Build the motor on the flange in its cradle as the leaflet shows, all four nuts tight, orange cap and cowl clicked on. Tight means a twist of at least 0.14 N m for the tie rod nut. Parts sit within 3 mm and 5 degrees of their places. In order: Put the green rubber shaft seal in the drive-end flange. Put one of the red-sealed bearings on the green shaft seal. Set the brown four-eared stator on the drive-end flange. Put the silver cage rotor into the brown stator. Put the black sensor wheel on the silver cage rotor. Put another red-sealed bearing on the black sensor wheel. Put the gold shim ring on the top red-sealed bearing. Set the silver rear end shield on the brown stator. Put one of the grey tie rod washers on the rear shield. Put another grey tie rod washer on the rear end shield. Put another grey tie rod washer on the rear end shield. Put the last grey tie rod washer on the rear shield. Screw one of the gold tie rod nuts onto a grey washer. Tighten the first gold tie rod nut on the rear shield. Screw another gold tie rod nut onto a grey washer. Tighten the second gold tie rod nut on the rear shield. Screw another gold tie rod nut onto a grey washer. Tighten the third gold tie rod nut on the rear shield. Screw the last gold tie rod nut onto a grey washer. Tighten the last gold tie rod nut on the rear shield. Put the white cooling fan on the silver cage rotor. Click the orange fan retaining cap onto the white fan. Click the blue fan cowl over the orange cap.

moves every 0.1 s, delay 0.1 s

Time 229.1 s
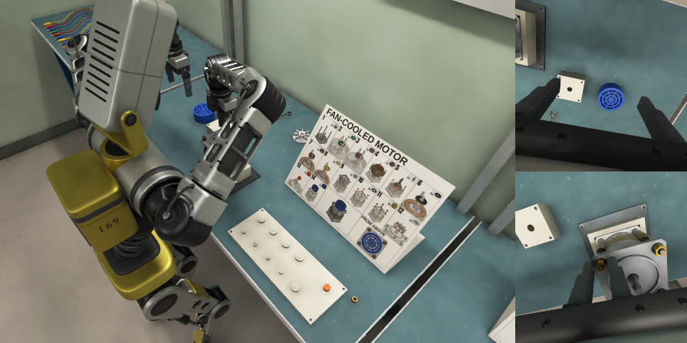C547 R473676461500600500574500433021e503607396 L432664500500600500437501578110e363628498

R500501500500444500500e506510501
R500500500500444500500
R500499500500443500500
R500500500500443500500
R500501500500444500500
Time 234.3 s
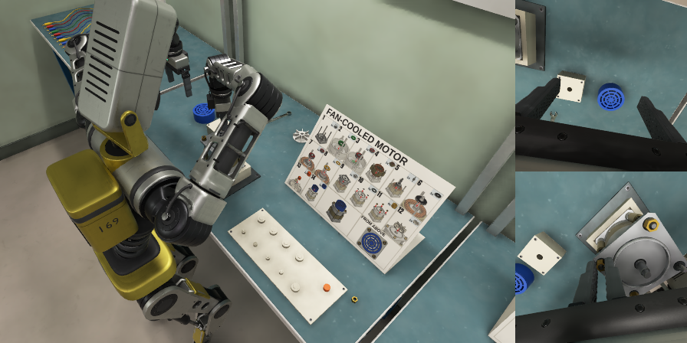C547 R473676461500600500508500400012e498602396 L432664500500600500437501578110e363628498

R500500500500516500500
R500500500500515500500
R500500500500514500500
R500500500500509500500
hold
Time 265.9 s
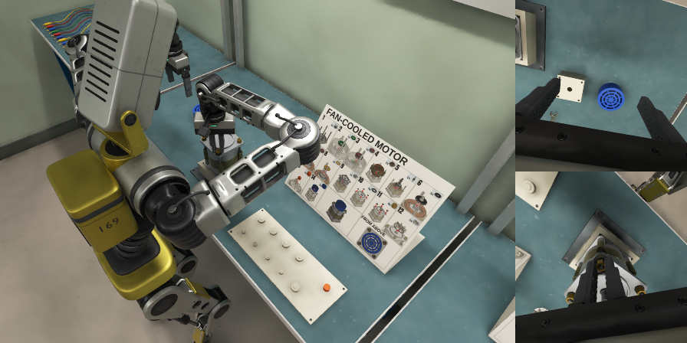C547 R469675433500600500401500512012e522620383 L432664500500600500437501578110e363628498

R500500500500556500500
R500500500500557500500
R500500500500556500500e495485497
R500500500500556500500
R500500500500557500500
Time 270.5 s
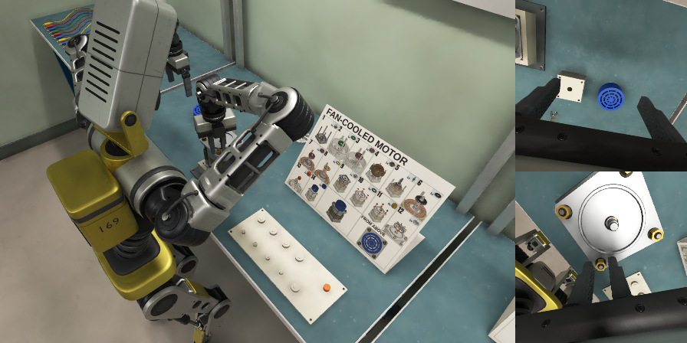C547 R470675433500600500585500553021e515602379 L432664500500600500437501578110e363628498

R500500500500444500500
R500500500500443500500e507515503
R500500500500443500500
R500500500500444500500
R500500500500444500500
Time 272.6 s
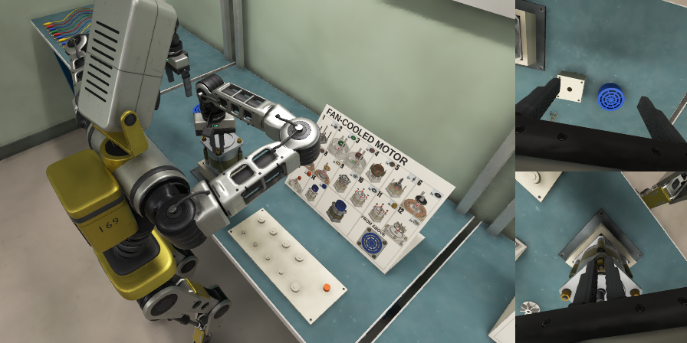C547 R469675433500600500401500487012e522622383 L432664500500600500437501578110e363628498

R500500500500520500500
R500500500500538500500
R500500500500550500500e497487497
R500500500500554500500
R500500500500556500500
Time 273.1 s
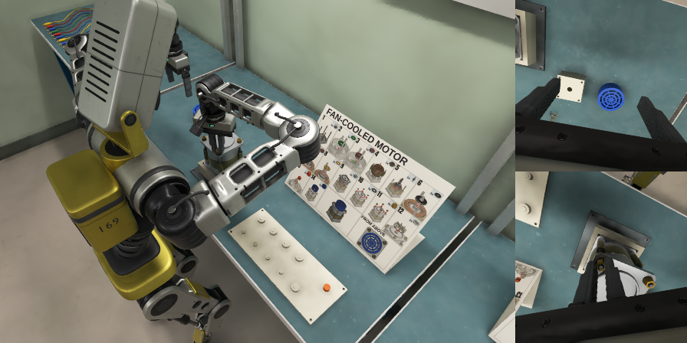C547 R469675433500600500410500544012e521618382 L432664500500600500437501578110e363628498

R500500500500557500500
R500500500500557500500e496486497
R500500500500556500500
R500500500500556500500e494483496
R500500500500557500500
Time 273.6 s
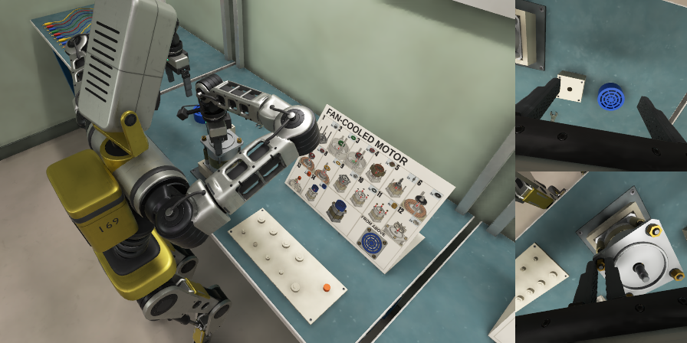C547 R469675433500600500493500600012e519611381 L432664500500600500437501578110e363628498

R500500500500557500500
R500500500500556500500
R500500500500556500500e491483496
R500500500500557500500
R500500500500557500500
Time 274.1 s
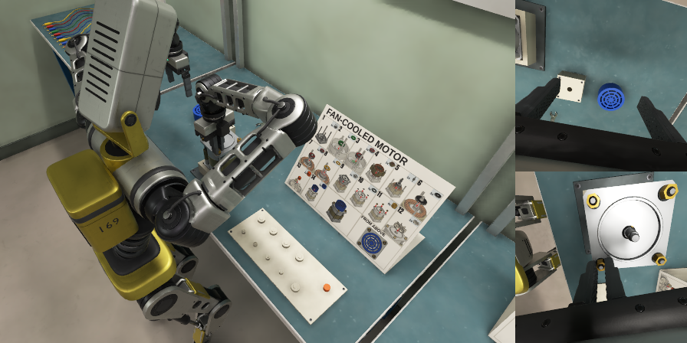C547 R469676433500600500583500556012e514602379 L432664500500600500437501578110e363628498

R500500500500556500500
R500500500500556500500e486481497
R500500500500557500500
R500500500500557500500
R500500500500554500500
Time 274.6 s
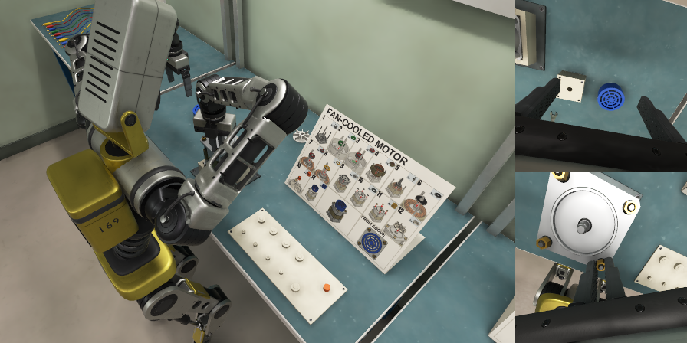C547 R469676433500600500590500456012e507593378 L432664500500600500437501578110e363628498

R500500500500545500500
R500500500500534500500
R500500500500526500500
R500500500500523500500
R500500500500519500500e489492500
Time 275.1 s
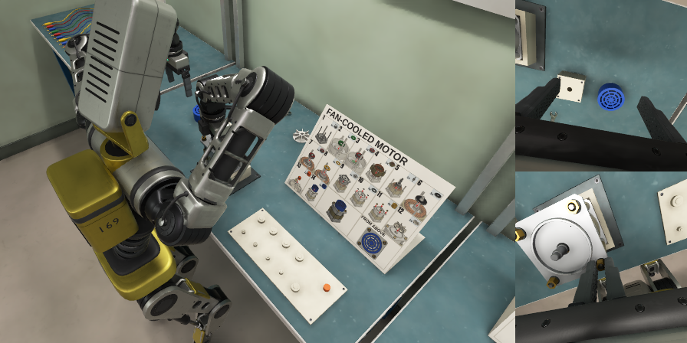C547 R470676433500600500542500409012e502588377 L432664500500600500437501578110e363628498

R500500500500516500500
R500500500500515500500
R500500500500514500500
R500500500500509500500
hold
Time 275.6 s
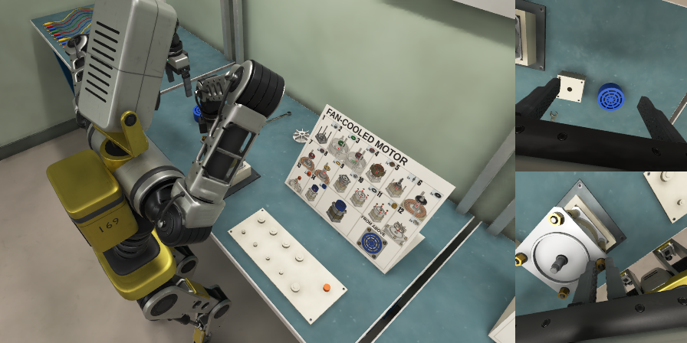C547 R469676433500600500515500401013e498585377 L432664500500600500437501578110e363628498

R500500500500501500500
hold
hold
R500500500500500500514
R500500500500500500511
hold
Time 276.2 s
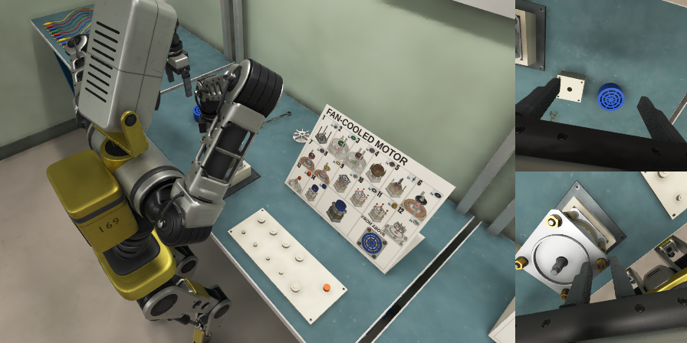C547 R469676433500600500514500401024e498585377 L432664500500600500437501578110e363628498

hold
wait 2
R501490499 L510504499500494498500
R504482497500497500500 L522509499499486497500
R513482491500488500500 L536515499498478495500
R524490484500479500500 L547519499497471493468
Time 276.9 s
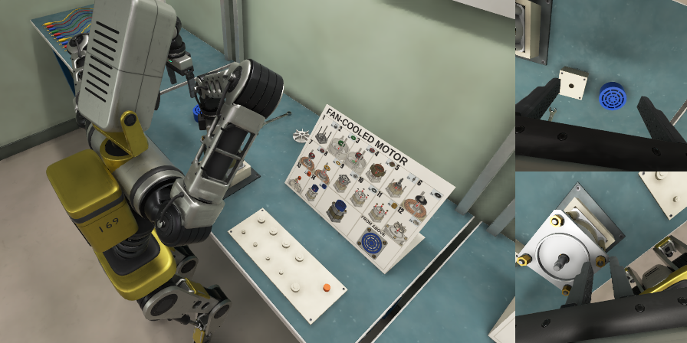C547 R471671432500600500518500402024e500584372 L439666500504600499427503568110e368627500

R534501475500469500500 L554522498496466491500
R542511468500461500504 L558523497494464491500e535495507
R545517465500457500500 L559523498493464491500e537494505
R544519464499456500500 L559523498492464491500
R542520462499456499500 L558522498491465491500
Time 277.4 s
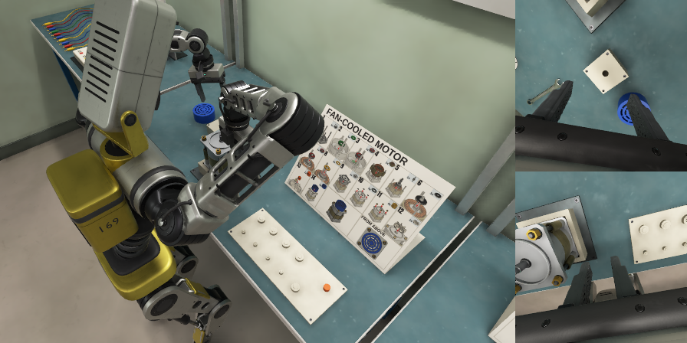C547 R491674416500600501574501433028e520596352 L468678499519598496403520511078e387624503

R541520461500456499500e522530451 L558522498489465491500
R540520460500456500500e516530449 L558522498488465491500
R539520459500455500500e511535447 L558523498487465492500
R537521458500455499500e507544445 L559523499486466492500
R536521456500455499500e499546445 L559523499485466492500
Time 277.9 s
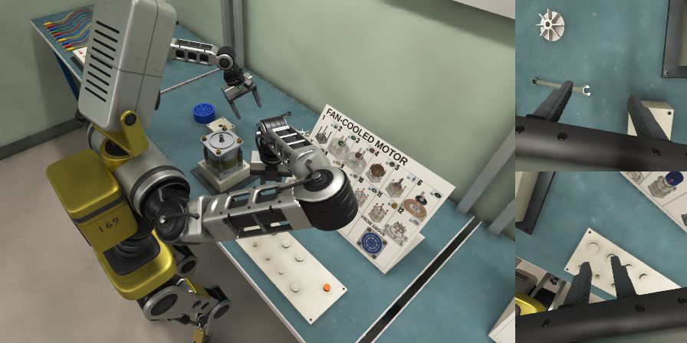C547 R512685395499600501600500509028e528615323 L499691497536593493420527446078e410629502

R534520455499455499500e492546446 L558522498484467492500
R533520453499456499500e484542450 L557521498482468492500
R531520452500456500500e477538453 L555520498482470492500
R530520451500456500500 L550519499483473494500
R529519451500456499500 L538514499487479495500
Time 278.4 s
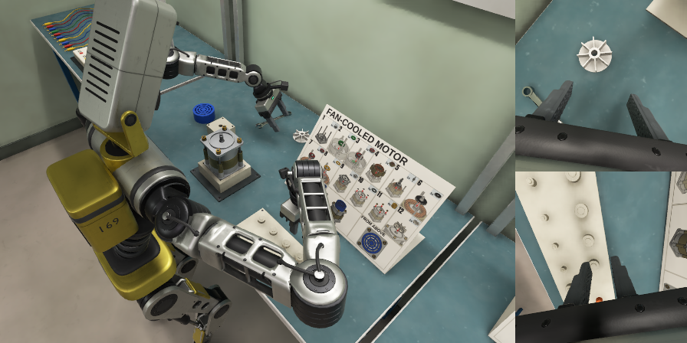C547 R530696370499600501562500579028e518637296 L529702496552585491467510406078e432641493

R527519451499456499500 L525509500492486496500
R524518452499458499500 L512504501496493498500
R522516457500463499500
R517512467500472500500
R512508479499481500500
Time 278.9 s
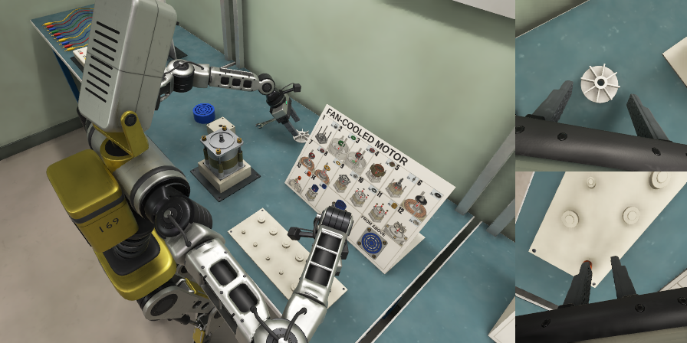C547 R542706345500600501493499600028e503648283 L538706496556582491485500401078e437645490

R507503490499490499500
hold
hold
hold
hold
L502503500499500494500
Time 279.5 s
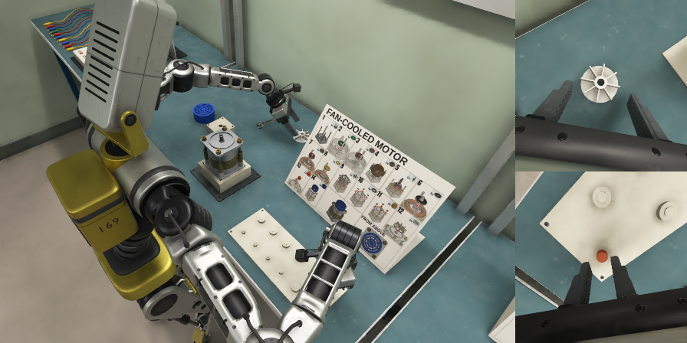C547 R545707341500600500480500598028e502648283 L538706496556582491484500401078e437645490

L504507500498501489500
L505511500498501488500
L508512499498500490500
L511513498499500494500
L513513498
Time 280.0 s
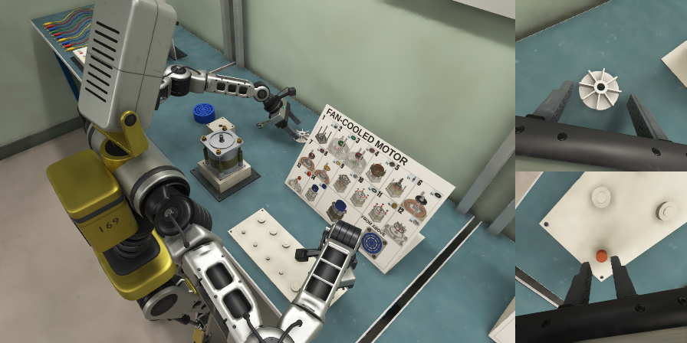C547 R545707341500600500481500598028e502648283 L541710496569571488484500401078e435653491

L511510498
L506506499
L502503500
L501501500
hold
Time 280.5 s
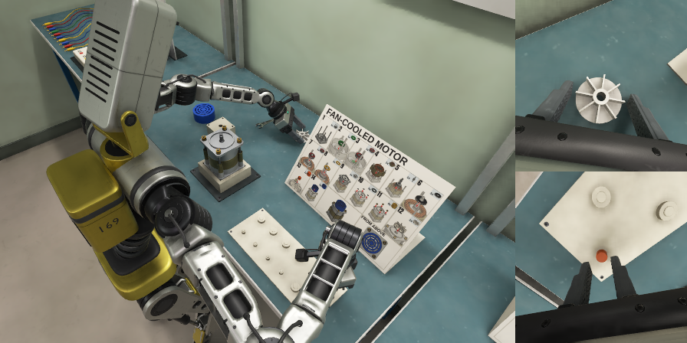C547 R545707341500600500481500598028e502648283 L545714495570571488483500401078e438657487

hold
L500500500500500500484
hold
hold
hold
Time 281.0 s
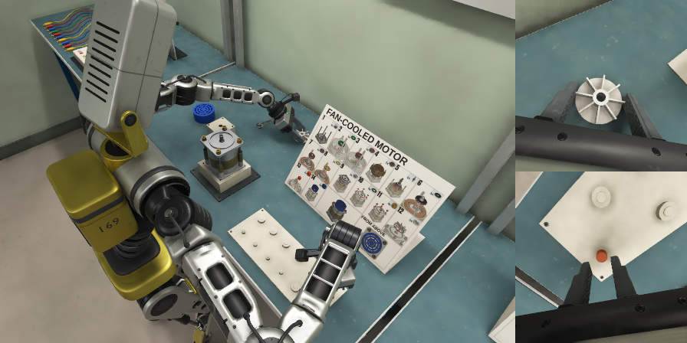C547 R545707341500600500481500598028e502648283 L545714495570571488483500401067e438657487

hold
L500500500500500500492
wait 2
L498490499
L495479497500501500500
L485470490501504501500
L473467481501508502500e474467522
Re499501499 L463467475500511502500
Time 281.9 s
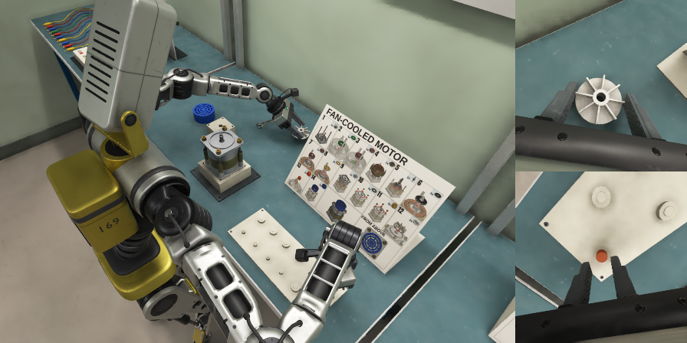C547 R545707341500600500481500598028e502647283 L540705492569571486480501402067e431647494

L458468471500512503500
L456470469500513503500
L456467469500514502500e464479513
L456468469500514501500e465481510
L456468469500513501500e465484508
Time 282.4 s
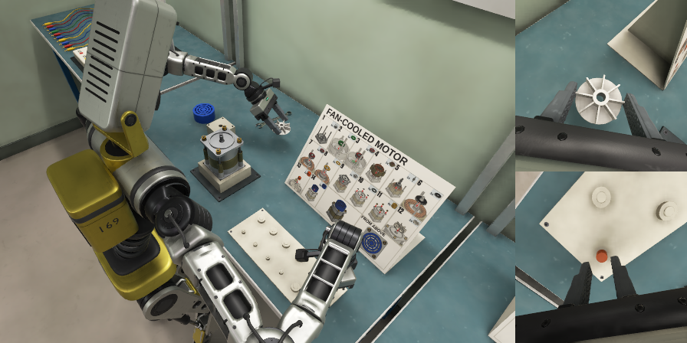C547 R545707341500600500481500598028e502648283 L518688477562574473458501409067e411634502

L456468469499513501500e466489506
L456467469499514501500e468490504
L456468469499514500500e470491502
R500500500 L458467469498513499500
L461471472498512499500
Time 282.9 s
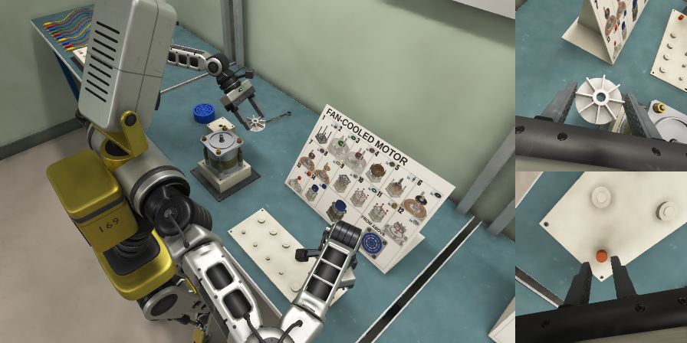C547 R545707341500600500481500598028e502648283 L494671461553574459438500421067e394629504

L464476475499511500500
L466484476499511499500
L468493477498510499500
L474498481498508499500
L481500487498506499500
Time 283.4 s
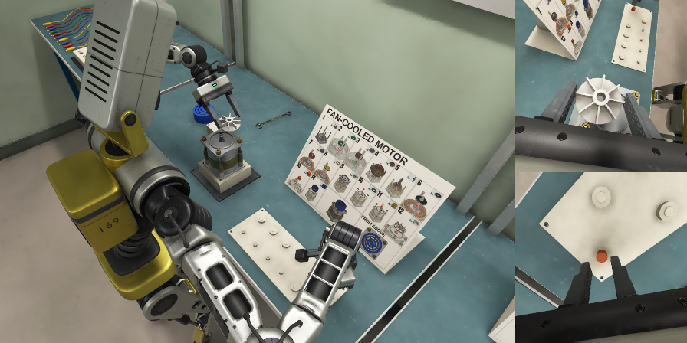C547 R544707341500600500481500598028e502648283 L476662448546572448425500434067e383630504

L490500493499504499500
L496500498
hold
hold
L501507500
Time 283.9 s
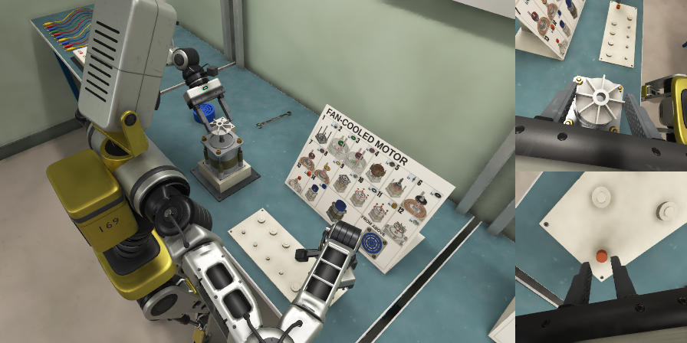C547 R545707341500600500481500598028e502648283 L472662445544571445422500437067e381631504

L501515500e500501500
L500518500
L500515500
L500512500
L500510500
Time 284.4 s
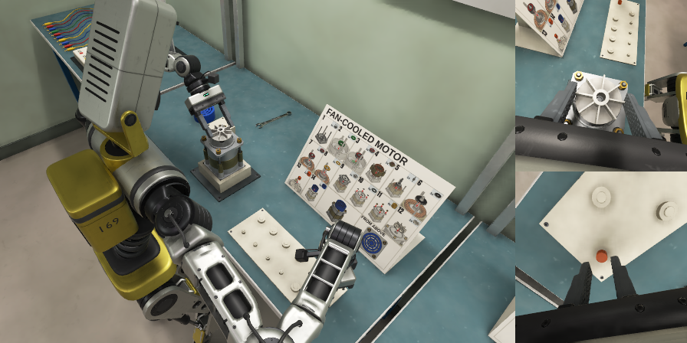C547 R544707341500600500481500598028e502648283 L472669445544571445422500437067e381632504

L500508500
L500507500
L500508500
L500507500
L500504500
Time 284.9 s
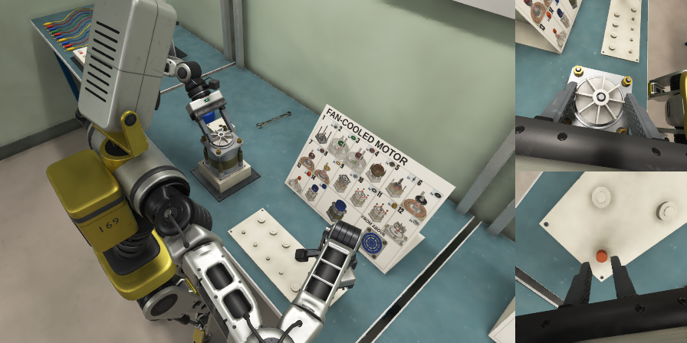C547 R545707341500600500481500598028e502648283 L472673445544571445422500438067e381634504

hold
hold
L500500500500500500514
L500500500500500500511
hold
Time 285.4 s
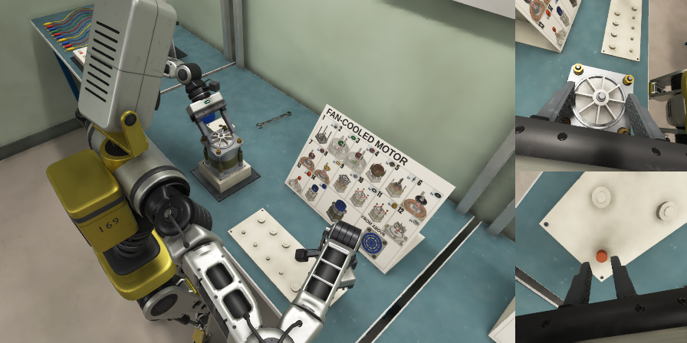C547 R545707341500600500481500598028e502648283 L472674445544571445422500438081e381634504

hold
hold
hold
L500490500
L500479500
L499477502501500500500
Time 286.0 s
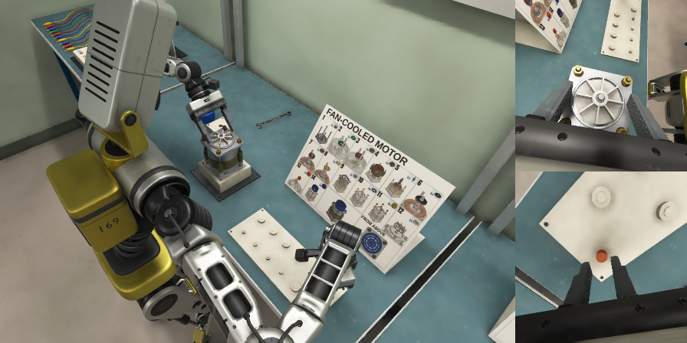C547 R545707341500600500481500598028e502648283 L472670446545571445422500437078e381633504

L498483506502501500500
L494490517506505500500
L490498529511508500522
L487508539514511500500
L485518545516513500500
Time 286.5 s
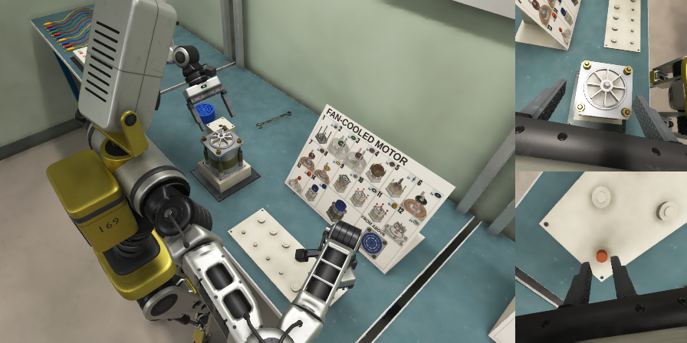C547 R544707341500600500481500598028e502648283 L468666457539578451416509447100e378632504

L484525550517515501500e490502498
L482529554518516502500
L481529556519517502500
L480530556518518503500
L481530557518519504500
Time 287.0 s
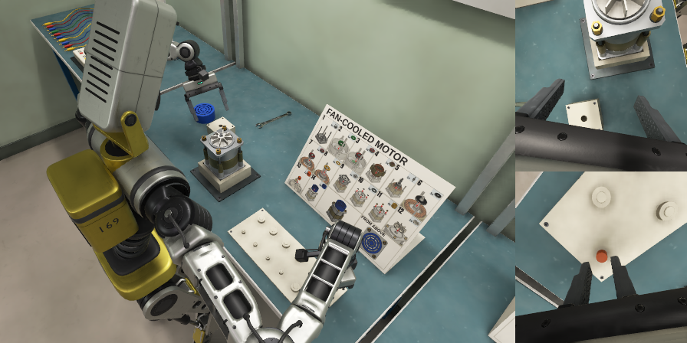C547 R544707341500600500481500598028e502648283 L458681486525592469404519479100e373635503

L481530557517520505500
L481529556516520506500
L481529556516519507500e504500501
L482527554515519507500
L484524550513518507500
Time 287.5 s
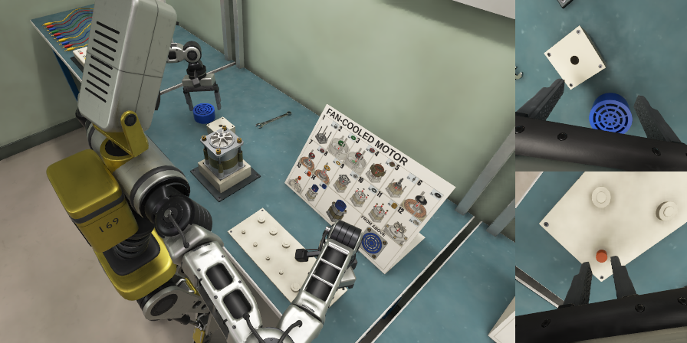C547 R545707341500600500481500598028e502648283 L448696515507599491402509520100e374637503

L488519538509513506500
L493513525506509504500
L497506512
L499502504502501501500
hold
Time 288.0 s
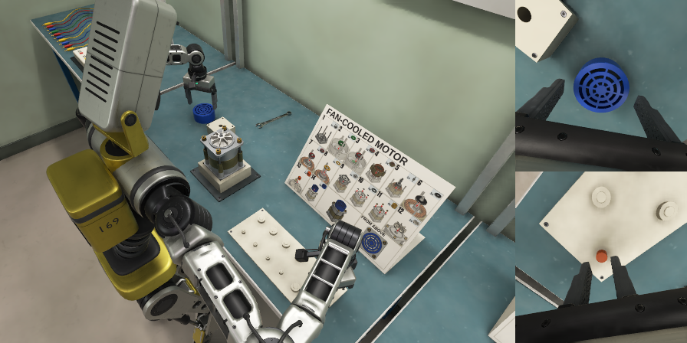C547 R545707341500600500481500598028e502648283 L444702527500600500406500534100e377638504

hold
R499506501
R499512501
R499515501
R500515500
